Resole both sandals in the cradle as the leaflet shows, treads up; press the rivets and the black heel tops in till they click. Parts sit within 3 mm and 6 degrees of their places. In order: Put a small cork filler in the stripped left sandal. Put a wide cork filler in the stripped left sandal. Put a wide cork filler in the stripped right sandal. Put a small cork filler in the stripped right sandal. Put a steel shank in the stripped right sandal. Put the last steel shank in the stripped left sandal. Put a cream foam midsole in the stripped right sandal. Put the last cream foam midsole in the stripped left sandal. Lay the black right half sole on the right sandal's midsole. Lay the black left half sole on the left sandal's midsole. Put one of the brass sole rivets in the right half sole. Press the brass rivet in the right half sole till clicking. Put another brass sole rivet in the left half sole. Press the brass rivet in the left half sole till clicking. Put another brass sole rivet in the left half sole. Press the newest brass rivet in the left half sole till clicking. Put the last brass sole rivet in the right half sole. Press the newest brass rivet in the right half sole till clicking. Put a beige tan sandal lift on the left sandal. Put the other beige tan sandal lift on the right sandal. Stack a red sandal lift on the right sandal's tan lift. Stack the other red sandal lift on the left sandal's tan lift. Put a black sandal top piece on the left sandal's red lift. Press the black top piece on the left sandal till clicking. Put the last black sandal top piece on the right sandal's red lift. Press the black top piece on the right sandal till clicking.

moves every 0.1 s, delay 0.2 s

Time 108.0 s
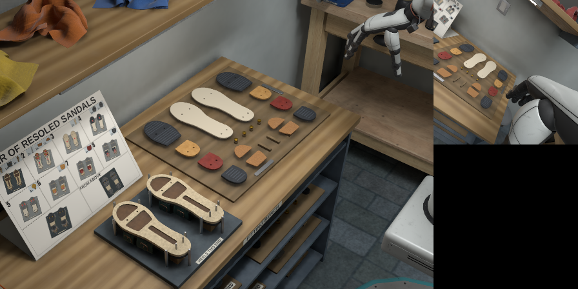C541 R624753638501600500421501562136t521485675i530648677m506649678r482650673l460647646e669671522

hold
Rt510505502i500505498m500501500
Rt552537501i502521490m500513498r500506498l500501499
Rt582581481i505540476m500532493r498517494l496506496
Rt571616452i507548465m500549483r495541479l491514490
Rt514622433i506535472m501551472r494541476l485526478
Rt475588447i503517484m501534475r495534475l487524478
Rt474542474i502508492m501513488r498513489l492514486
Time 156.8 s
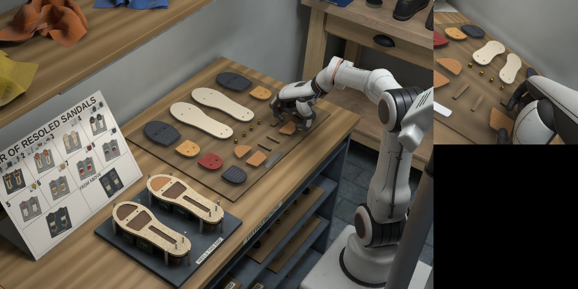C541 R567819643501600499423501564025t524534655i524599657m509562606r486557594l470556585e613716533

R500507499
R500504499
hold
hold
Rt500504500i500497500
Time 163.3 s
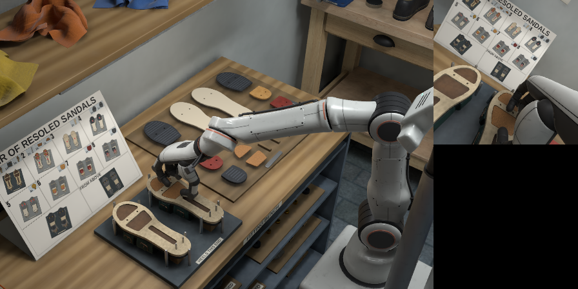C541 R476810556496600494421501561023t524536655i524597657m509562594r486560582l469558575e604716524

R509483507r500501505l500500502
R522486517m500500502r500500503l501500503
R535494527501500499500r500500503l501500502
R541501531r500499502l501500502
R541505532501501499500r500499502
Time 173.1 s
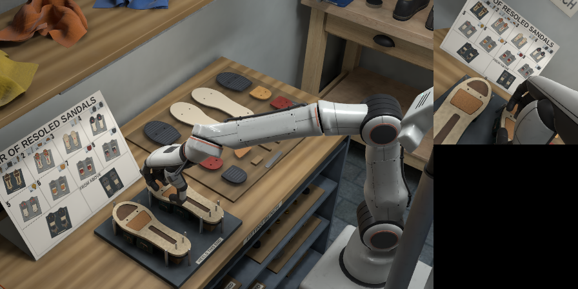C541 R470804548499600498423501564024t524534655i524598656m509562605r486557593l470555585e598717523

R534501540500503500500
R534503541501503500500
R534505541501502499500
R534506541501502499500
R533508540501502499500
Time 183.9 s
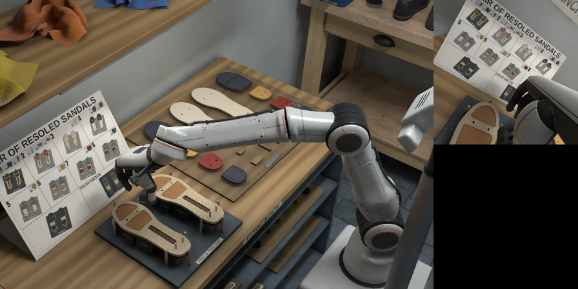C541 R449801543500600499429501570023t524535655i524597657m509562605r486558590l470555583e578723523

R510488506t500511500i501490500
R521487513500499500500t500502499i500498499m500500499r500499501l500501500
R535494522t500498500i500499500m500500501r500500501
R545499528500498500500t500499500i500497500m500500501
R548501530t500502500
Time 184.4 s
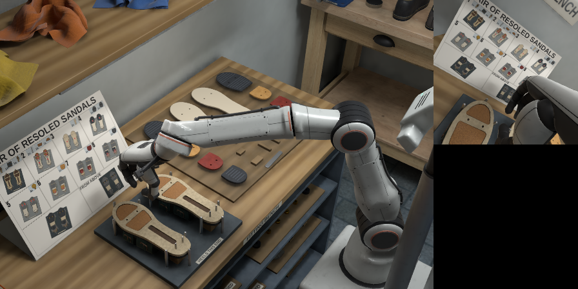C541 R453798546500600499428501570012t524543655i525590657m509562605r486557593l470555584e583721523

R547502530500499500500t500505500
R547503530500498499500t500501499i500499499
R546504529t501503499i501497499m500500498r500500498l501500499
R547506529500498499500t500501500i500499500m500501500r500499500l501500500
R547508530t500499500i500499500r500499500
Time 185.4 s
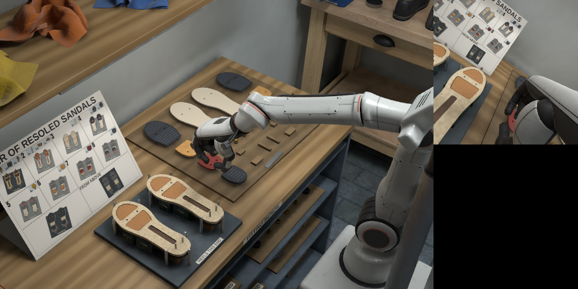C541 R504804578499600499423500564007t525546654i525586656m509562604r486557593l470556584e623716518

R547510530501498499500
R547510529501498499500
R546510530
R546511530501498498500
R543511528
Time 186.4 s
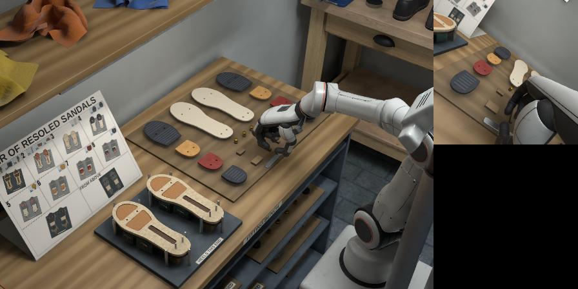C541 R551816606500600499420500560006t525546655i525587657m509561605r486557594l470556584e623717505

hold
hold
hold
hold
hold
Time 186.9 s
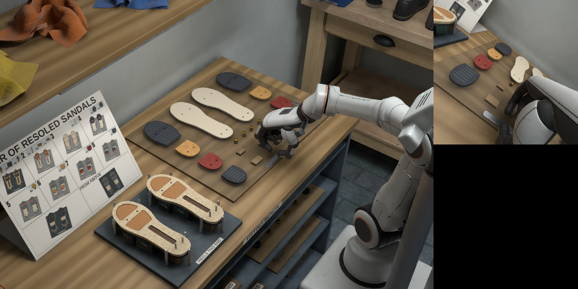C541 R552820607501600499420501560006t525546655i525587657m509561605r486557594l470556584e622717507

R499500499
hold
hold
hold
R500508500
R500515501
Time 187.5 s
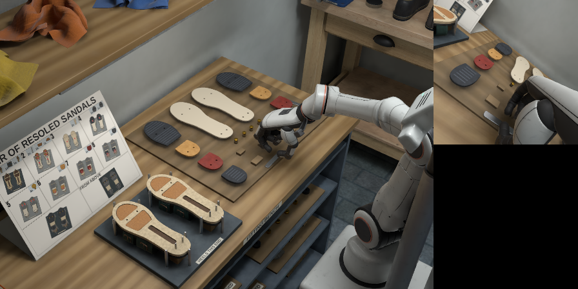C541 R552820607501600499420501560006t525546655i525587657m509561605r486557594l470556584e622717507

R501515501
R501510500501500500500
hold
R500501499
hold
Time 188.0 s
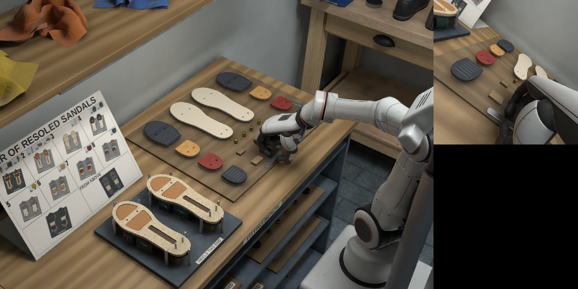C541 R552826607501600500420501560006t525546655i525587657m509561605r486557594l470556584e621716509

hold
Rt500503500i500497500
Rt500505500i500495500
Ri500495500
Rt500503500i501495500
Rt500503500i501494500
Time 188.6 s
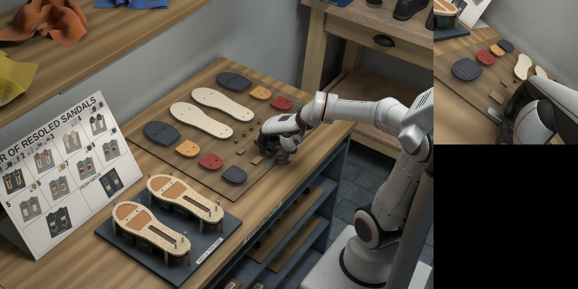C541 R552826607501600500420501560002t525550655i525584657m509561605r486557594l470556584e621716509

hold
Rt500499499i500499499
R501501500t500502498i500497498m500500499r500500499l501500499
Rt501505497i501494496m500500496r500500496l501500496
Rt501507497i501493496m500500495
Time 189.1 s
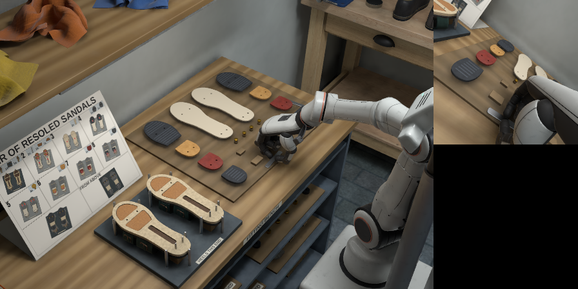C541 R552826607501600500420501560000t525551655i526580657m509561605r486557594l470556584e621716509

R500499500m500500495r500500496l501501496
R500495500t501508497i501492497m500500495r500500496l501501496
R500491500m500500496r500500496
R501489500m500500496r500501496l500501497
R500488500m500500496r500501496l500501497
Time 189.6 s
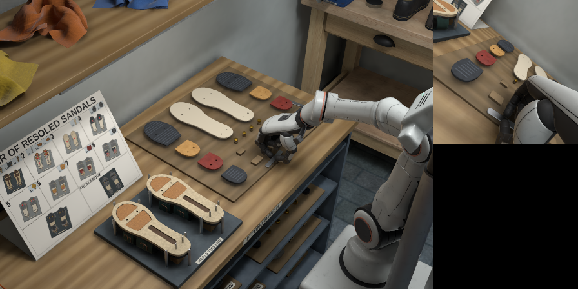C541 R552825607501600500420501560000t525551655i526580657m509562598r486557588l470557579e621717509

R500488501
R500490500m500500496r499501496l500501497
R501494500
R500498500m500501497r499502497l500501498
hold
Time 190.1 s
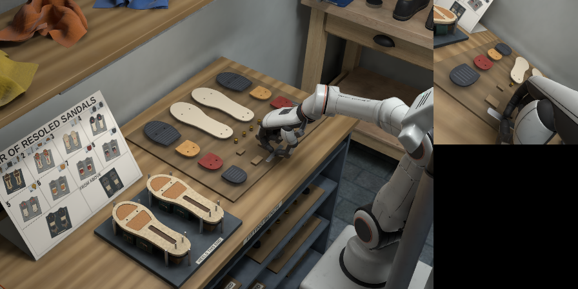C541 R552819607501600500420501560000t525551655i526580657m509562592r486558582l470558574e623717506

Rm500502498r500502499l500501499
R499498498
R490494489500497500500r500502499
R480490478500494500500
R473487470500489500500
R469487466500484500500
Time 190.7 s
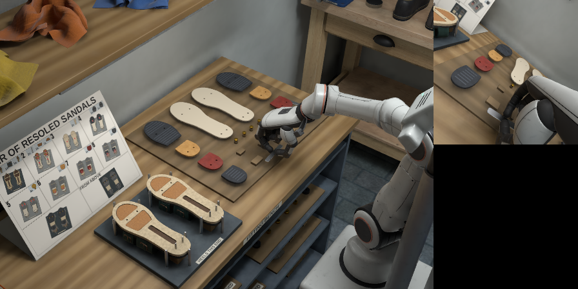C541 R550818605501600500419501558000t525551655i526580657m509564589r486560580l469560572e624717505

R467487464499482500500
R467487463499481501500
R467487464499481501500
R467487463498481501500
R467487463498481501500
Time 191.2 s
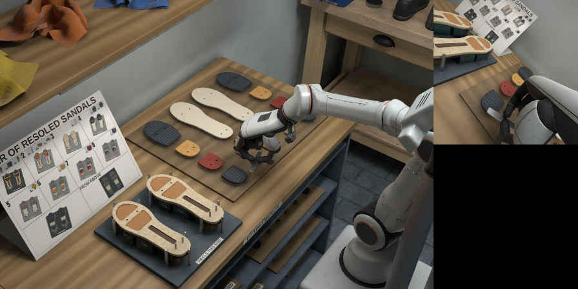C541 R533811587502600501406501533000t525551655i526580657m509564589r486561579l469560572e629718506

R468487463498481501500
R467488463498481501500
R467488463498481501500
R467490464498482501500
R467491464498482501500
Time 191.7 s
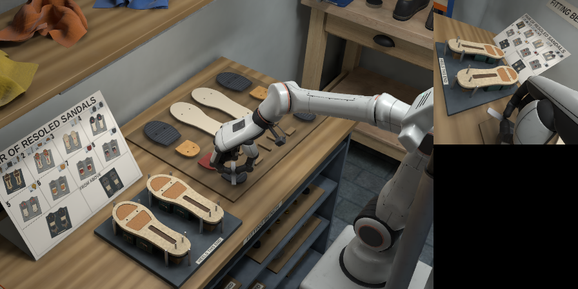C541 R515804567502600501400502498000t525551655i526580657m509564589r486561579l469560572e627717513

R467493463499481502500
R467495463499481502500
R466498462498481501500
R466499463498482501500
R466500463499482501500
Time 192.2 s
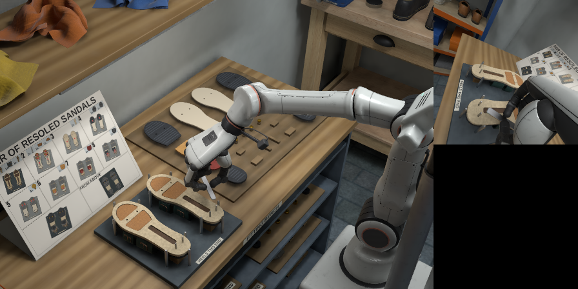C541 R496799547502600502407502463000t525551655i526580657m509564589r486561579l469560572e616715522

R467500463499481501500
R467501462498481501500
R468504464498482501500
R471510468499485501500
R476517474499490501500
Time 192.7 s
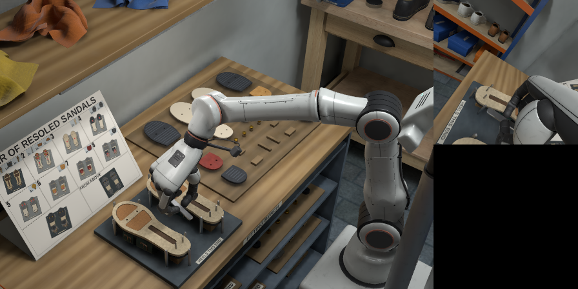C541 R478799527502600502426503433000t525551655i526580657m509564589r486561579l469560572e596717527

R486518484498495501500
R495515495
R500508500499500502500
hold
R501499500
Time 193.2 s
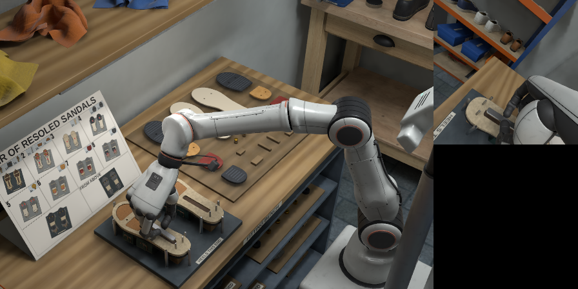C541 R467807516502600501438503422000t525551655i526580657m509564589r486561579l469560572e581722528

hold
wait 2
R502498500
hold
R502499501
hold
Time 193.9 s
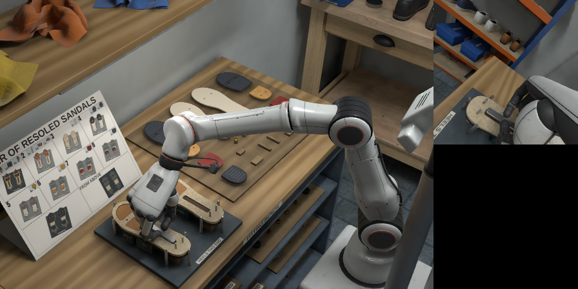C541 R467808516501600501438501422000t525551655i526580657m509564589r486561579l469560572e582722528

hold
hold
R501503500499500498500
R501506501497500496500
hold
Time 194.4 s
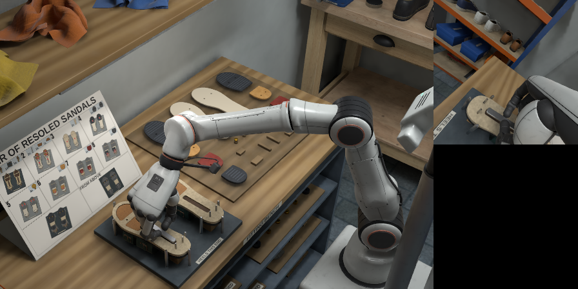C541 R467808516501600501438501422000t525551655i526580657m509564589r486561579l469560572e582722528

R501500501
hold
hold
R501499500t500506497i501494496
Rt500502499i500498499
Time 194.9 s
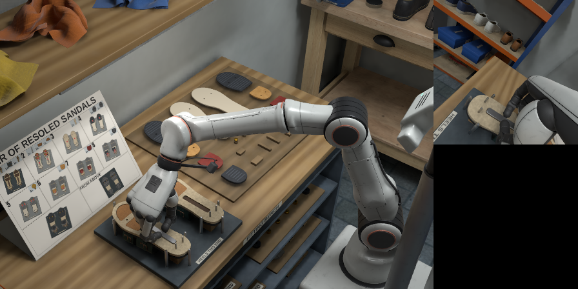C541 R467810516505600498438502422000t525551655i526580657m509564589r486561579l469560572e579723529

Rt500499500i500501500
Rt500498500i500502500
Rt500497500
Rt500497500i499505500m500499502r500499501l500499501
Rt500499500m500499507r500499502l500500504
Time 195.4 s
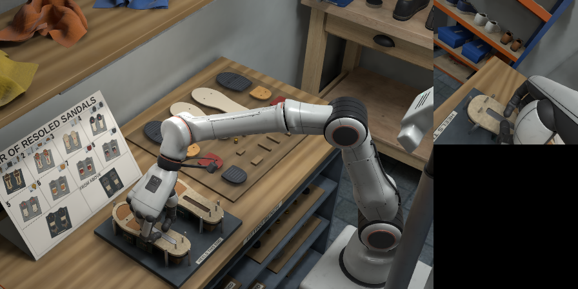C541 R467810516505600498438502422002t524550655i526581657m509564589r486561579l469560572e579723529

Rm500499508r500497509l501497507
R501498500t500501500m500499508
R501491500m500499504
R502482501i500499500m500499504r500500503l500500502
R506477507m500500503r500500503l501499503
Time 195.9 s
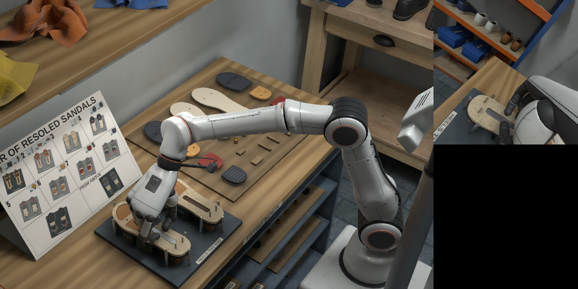C541 R467809516505600498438502422004t524548655i525586657m509562598r486558588l469557579e579723529

R510478513m500500503r500500503l501499504
R510485514i500499499m499500503r500500503
R509492512m499500503r500500503l500500502
R506497507m500500503
Rm500501503
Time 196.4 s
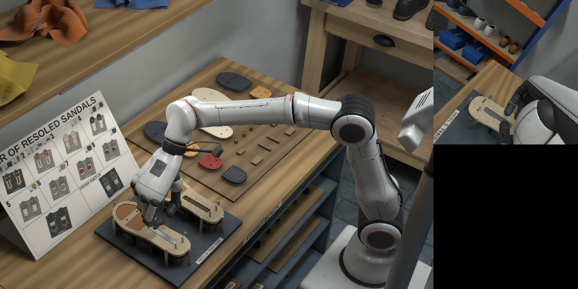C541 R470800521504600498438501422003t524549655i525585657m509561602r486558592l470556583e583721529

hold
hold
R501498501
R502494501e499495500
R502488500e499489500
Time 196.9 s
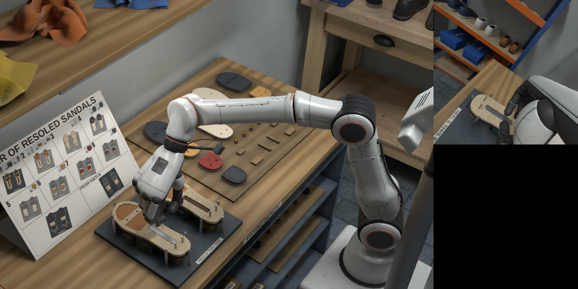C541 R471800522505600498438502422003t524549655i525585657m509562605r486558594l469556584e584721529

R501482500e499483500
R501478500e499480500
R502474500e500479500
R502474500e500479500
R501476500e500479500
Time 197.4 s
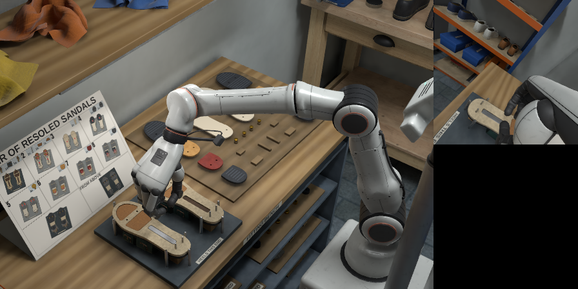C541 R471791522505600498438502422003t524549655i525585657m509562605r486558594l469556584e584714529

R501478500e499480500
R501480501e499480500
R502480501e499480500
R502479500e500480500
R501479500e500480500
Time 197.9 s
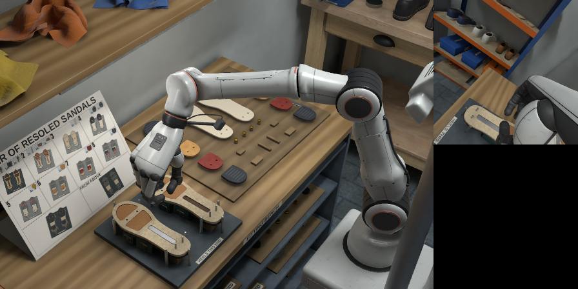C541 R471779522505600499438502422003t524549655i525585657m509562605r486558594l469556584e584703529

R501479500e499480500
R502479501e499481500
R502479501e500481500
R501481501e499481500
R501481500e499480500
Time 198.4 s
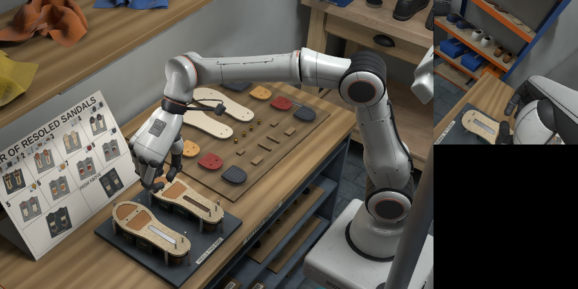C541 R471767522505600498438502422003t524549655i525585657m509562605r486558594l469556584e584692529

R502479500e500480500
R502478500i501500500m499500500l501500500e500480500
R502479500e500480500
R502482500e499480500
R502487501i499500500m501500500e498481500
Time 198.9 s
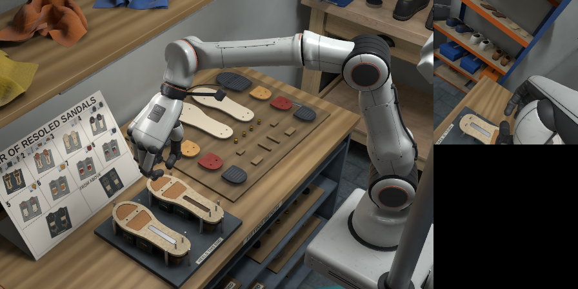C541 R471757522505600498438502422003t524549655i526585657m508562605r486558594l470556584e584681529

R501493501e498489500
hold
hold
hold
hold
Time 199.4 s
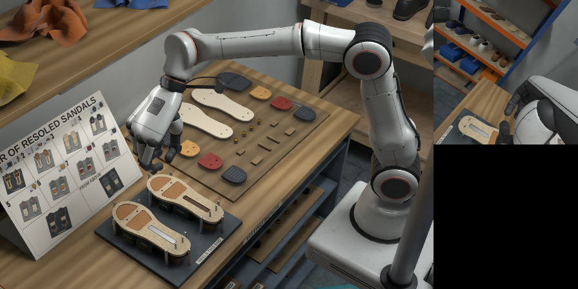C541 R471753522505600498438502422003t524549655i525585657m509562605r486558594l470556584e584673529

R502498500
B500496500
B500486500
B499473500
B499459500
B499449499
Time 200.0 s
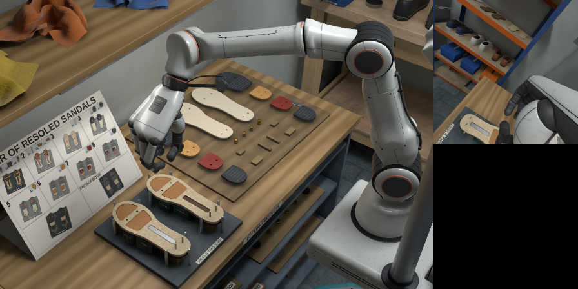C541 R473752524505600499438502422003t524549655i525585657m509562605r486558594l470556584e585674531

B499443499
B498442500
B499444500
B499451499
B499459499
